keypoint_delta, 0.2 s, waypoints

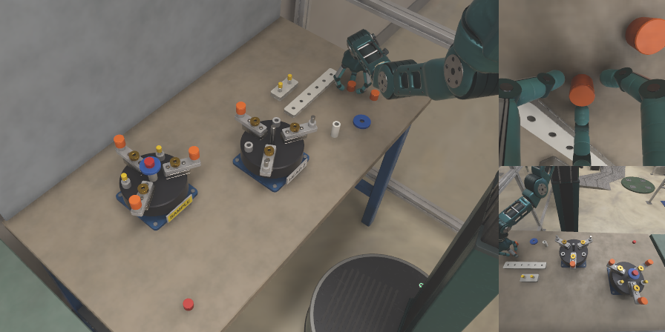R 352 1201 1250, 0 100 0, -28 0 -96, 46, tips 0 -31 152, 27 16 153, -27 16 153. Camera 1221, 1 80 60, 100 -1 0

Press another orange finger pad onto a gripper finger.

R500500500498500491503500508t500504501i495497500m505497500
